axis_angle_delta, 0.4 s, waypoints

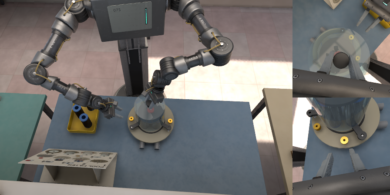R 439 -131 121, 1 58 -82, 100 -2 1, 42. L 475 38 260, 11 -33 -94, -95 -32 0, 37. Base. Camera 1050 -31 1319, -50 5 -86, 13 99 -2

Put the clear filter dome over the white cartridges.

right position: 0.1 0.1 0.0; rotation: -0.78 0.63 0.06 0.1
left position: 0.1 0.5 0.2; rotation: 0.94 0.35 -0.03 0.4; gripper: 2.7
base: 0.0 0.0 0.0
